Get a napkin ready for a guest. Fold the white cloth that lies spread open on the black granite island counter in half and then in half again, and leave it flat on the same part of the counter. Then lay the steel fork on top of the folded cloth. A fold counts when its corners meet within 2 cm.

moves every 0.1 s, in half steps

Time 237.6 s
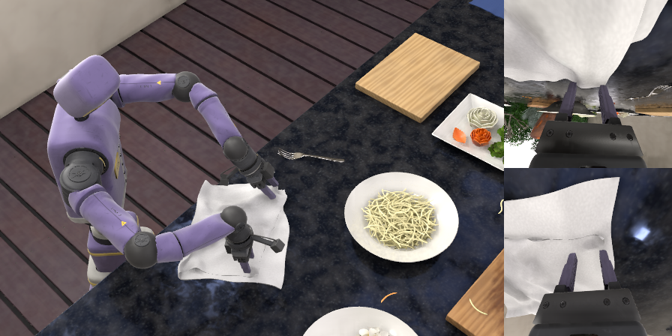C549 R475859478513599497481499402034e418805457 L494858536551586490519500598031e434797581

R500520503502500499506 L512526498499500498497
R497514503502500499514 L504518502499500498490
R497506503500500500500 L498510501
L497504503499500498510
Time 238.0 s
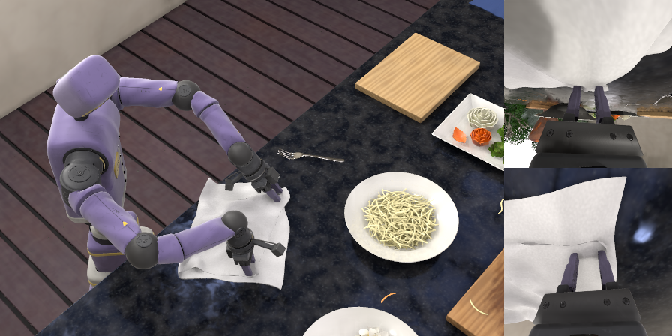C549 R476863479514599497481500402033e418806458 L496862536552585490519500598021e434801579

R498502501500500500497 L497504503
L497504503500500500500
hold
hold
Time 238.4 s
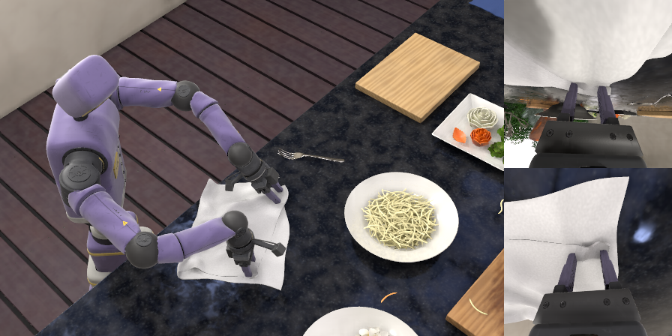C549 R476863478514599497481500402031e418806458 L496862535552585490519500598030e434802578

R498502501500500500497
hold
hold
hold
R498500504500500500490 L496504501500500500490
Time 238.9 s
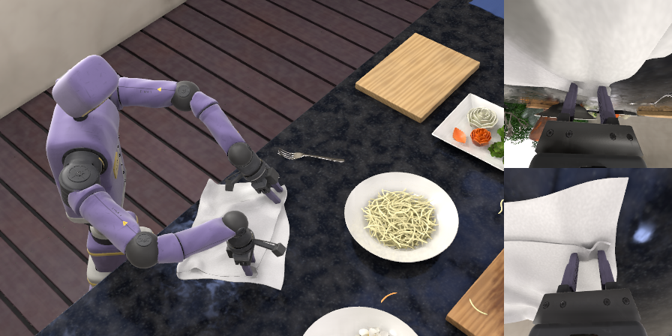C549 R476863478514599497481500402029e418806458 L496862535552585490519500598030e434802578

R498500507500500500490 L496504498500500500490
R498500507500502500494 L495504497498500501490
R496500508500502500490 L493504495498500501490
R498500507 L493504495500500500490
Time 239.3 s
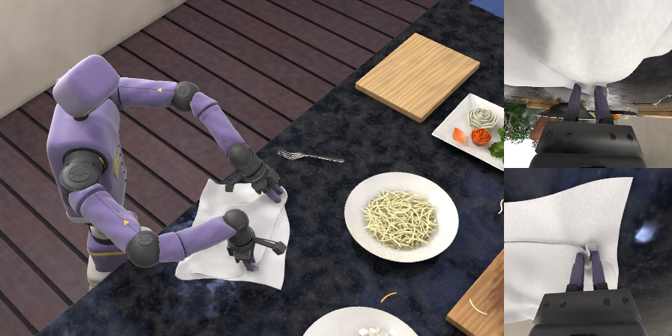C549 R476862480514599498481500402011e419806459 L496862534552585489519501598016e434802578

R497500505499500498495 L493504495500500500492
R498500507497500500495 L495504497
R497500505498500501500 L494504499501500502494
R497500505 L494504499501500502494
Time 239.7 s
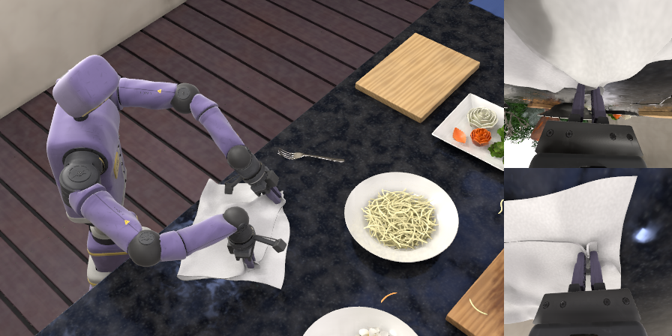C549 R476862481514599497481500402007e419806459 L496862533552585490519501598010e434802576

R498500504 L496504498500500500495
L494502499500502500495
R497496503 L494498502500502500495
R497492503 L494494502
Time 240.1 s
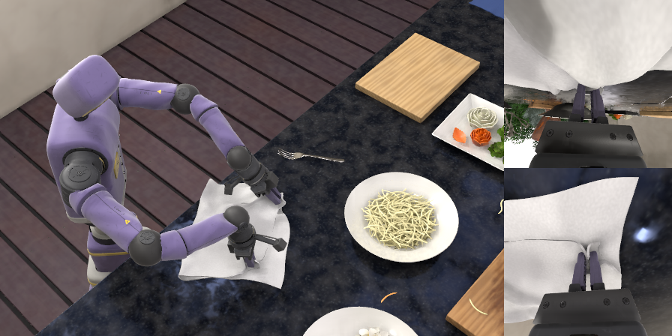C549 R477862482513599497481500402006e420806459 L496861532552585489519501598009e434802576

R496486501500500500490 L494488502
R496476501 L495476504
R496470501 L495468504
R496478501 L495476507
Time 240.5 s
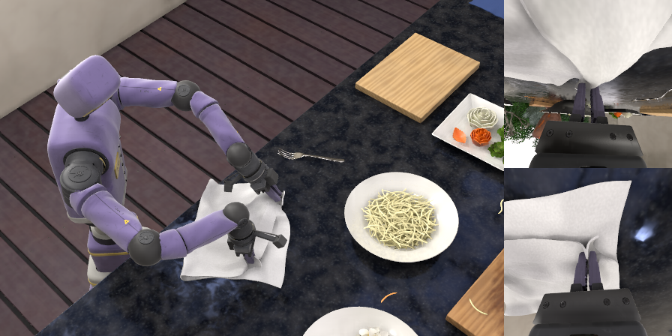C549 R477858482513599498481500402003e419804459 L496857532552585489519501598008e434799577

hold
hold
L497498503
hold
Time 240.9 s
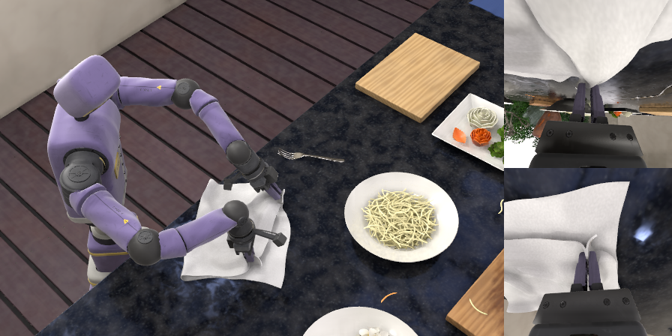C549 R477857482513599498481500402003e419804459 L495856532552585489519501598008e434799577

L495498504
hold
hold
R486482499499500498500 L482480507500498500500
R475462498497498497500 L469462510
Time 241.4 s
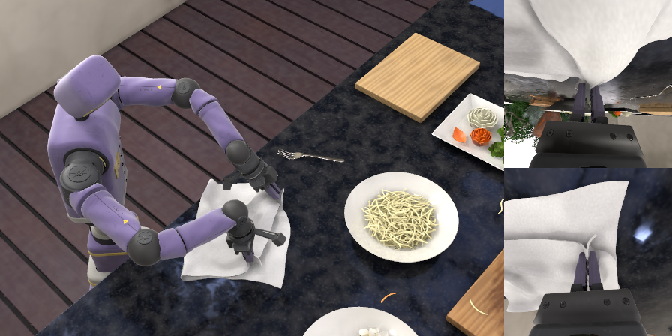C549 R476856482514599498482500402003e418804458 L494855532552585489519501598008e434797579

R465446495497498497500e496492493 L458446512501498502500e496454524
R461436493497498497500e478476479 L452436514501496502500e494446524
R460430492499498496500 L449432514
R458428493499498496500 L446428513503498500500
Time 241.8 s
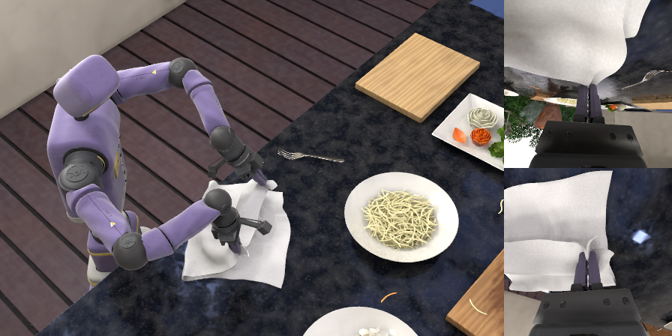C549 R468842481518598497483500401003e412799452 L485842534552585490517501599002e433785586

R459426498498498494500 L448426512500498500500
R462426498499498493500 L448426509500498500500
R460426499499500493500 L446428511
R459426498496502493500 L446430511500500497500
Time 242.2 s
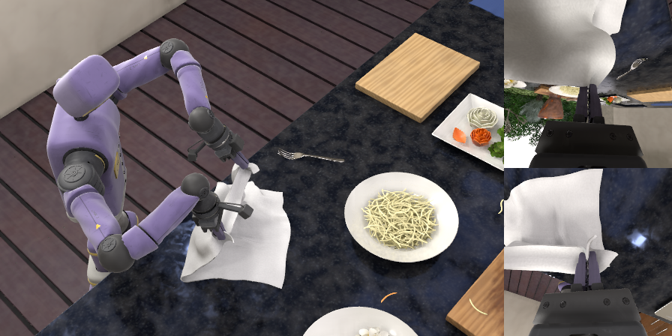C549 R460826480524597497485501401003e405794448 L473825536553584491516501599002e428774592

R461426496496500493500 L446428511499500496500e473454517
R463426497498500491500 L452424511501500494500
R473420496497502487500 L464420509501500492500
R483416496495502481500 L476418509501498492500
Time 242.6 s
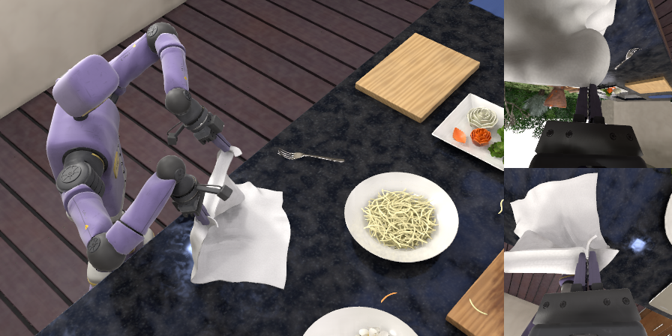C549 R453809480532595496485501401003e402790447 L463809536557581489516501599002e422765596

R496418495494502474500 L494422508500498487500
R506426495493502469500 L505428506499498483500
R511436494492502468500 L508436506499498480500
R512440493493502467500 L509442505498498478500e482482500
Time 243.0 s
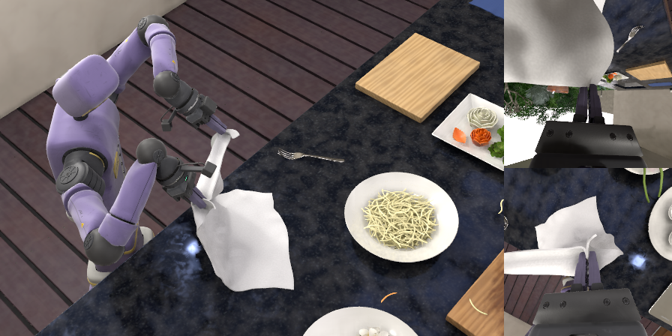C549 R454794479551586493485500401003e402786448 L464793536566574488516501599002e418759596

R512442493495502465500e492490499 L511444507499500477500
R512442493493502464500e492490499 L512444505499500477500
R515438493493502464500e496490501 L517440504498498476500
R521436491495504465500 L522438505498498476500
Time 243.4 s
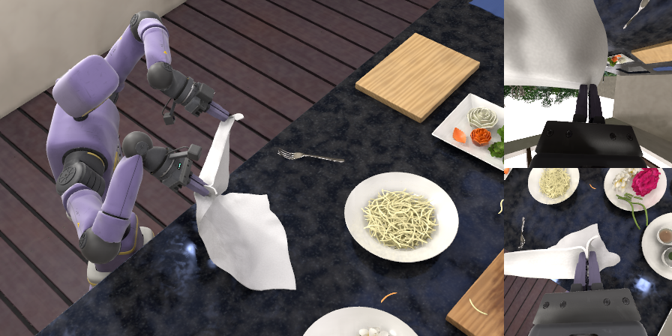C549 R457781478572569490486501401003e400784447 L467780536578561486517501599003e414756596

R528436490493504467500 L527438504498498476500
R534434490492502465500 L534436503497498474500
R539434491493502464500 L541436502498498473500
R541438490495504465500 L545440501498498473500
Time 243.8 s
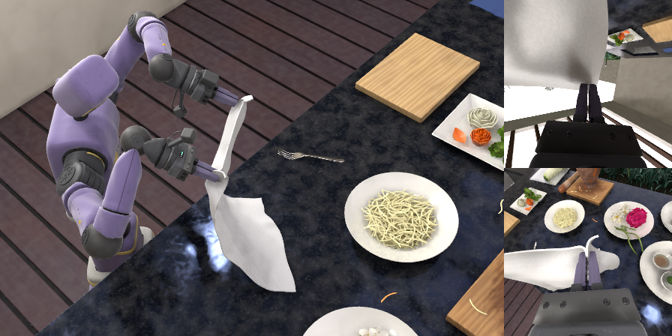C549 R466767477586549488486500401003e402782449 L475767534588546485517501599003e413755594

R541444490496504470500 L544446503498498476500
R536452491497502474500 L538454505498498478500
R528462493498502478500 L529462504498498481500
R518470493496504483500 L522472505499498486500
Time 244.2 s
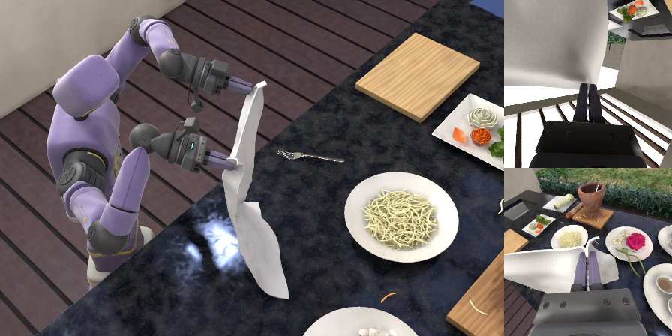C549 R474757476594532487486500401003e405781451 L483757533594531483517501599003e415755590

R508482494 L512484508
hold
R497496497
hold
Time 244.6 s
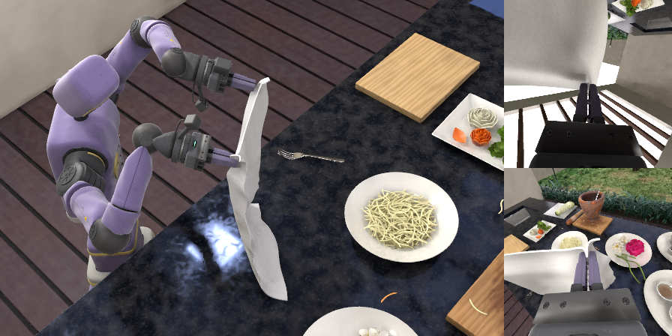C549 R476755475595528486486500401003e405781451 L485755533594528483517501598003e415755590

L499498508502496499500
hold
hold
hold
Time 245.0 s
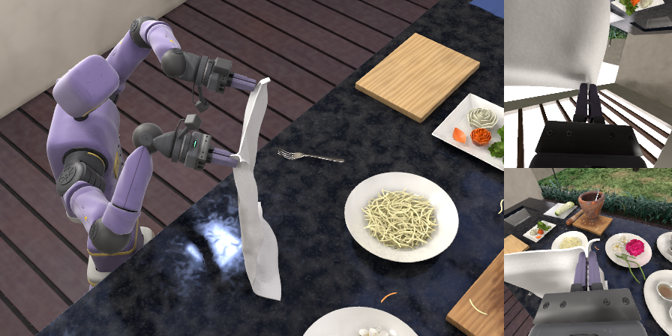C549 R476755475595528486485500401003e405781451 L485755533595528484517500599003e415755589

hold
hold
hold
hold
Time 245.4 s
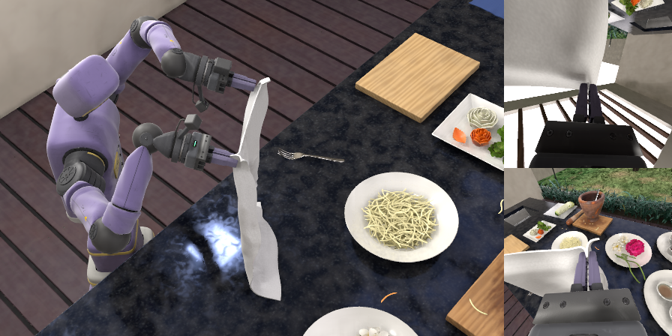C549 R476755475595528486485500401003e405781451 L485755533595528484517500599003e415755589

hold
hold
hold
hold
